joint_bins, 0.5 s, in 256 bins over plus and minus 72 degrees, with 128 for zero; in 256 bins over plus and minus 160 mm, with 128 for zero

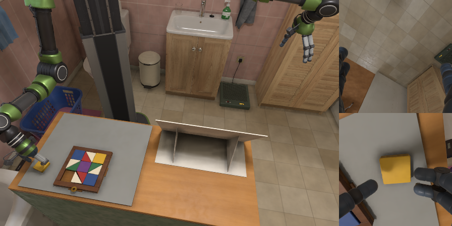R joints 34 10 90 40 -91 104, 504 -419 52, 0 0 -100, -69 -72 0, 45, tips 0 -31 129, 12 31 131, -12 31 131. L joints 45 89 1 -29 -111 -48, 545 752 388, 10 10 -99, -99 0 -10, 126, tips 0 75 145, 12 -74 147, -12 -74 147. Torso joints 755. Base. Camera 1108 -77 897, -60 26 -75, 36 93 3

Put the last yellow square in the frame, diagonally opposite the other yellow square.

128 128 128 128 129 127 92 128 128 128 128 128 128 128 128 128 128 128 128 128 128 128 255 128 128 128 128 128 128 128 128 128 128 128 128 128
